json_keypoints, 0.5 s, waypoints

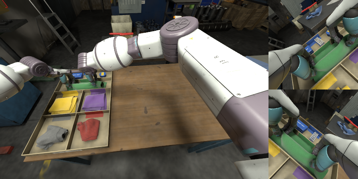R 750 240 854, -14 1 -99, 98 17 -13, 6, tips 21 45 153, 29 71 154, 5 70 154. L 748 413 854, -14 0 -99, -98 18 13, 6, tips 23 -51 153, 29 -78 153, 6 -76 155. Base. Head -6 50. Camera 204 -8 1410, 63 -6 -77, -10 -100 0
{"right": {"points": [766.7, 239.5, 972.8, 737.8, 238.1, 855.6, 762.7, 242.5, 852.2], "thumb": [21.1, 44.6, 153.0], "index": [29.0, 71.4, 153.9], "middle": [5.4, 69.7, 154.2]}, "left": {"points": [764.6, 413.9, 972.4, 735.4, 415.8, 855.3, 760.9, 411.2, 851.8], "thumb": [22.6, -50.5, 153.2], "index": [29.5, -78.4, 152.9], "middle": [5.7, -75.8, 155.0]}, "base": [0.0, 0.0, 0.000], "head": [-0.099, 0.881]}

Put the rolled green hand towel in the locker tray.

{"right": {"points": [779.7, 243.2, 970.2, 750.2, 241.6, 853.4, 770.0, 245.1, 850.2], "thumb": [24.1, 72.7, 142.0], "index": [29.0, 55.1, 147.7], "middle": [6.1, 60.6, 150.3]}, "left": {"points": [778.0, 413.8, 969.4, 748.1, 415.5, 852.8, 767.5, 412.0, 849.4], "thumb": [24.5, -78.1, 141.1], "index": [29.5, -66.8, 149.8], "middle": [6.4, -64.0, 150.5]}, "base": [0.1, 0.0, 0.000]}
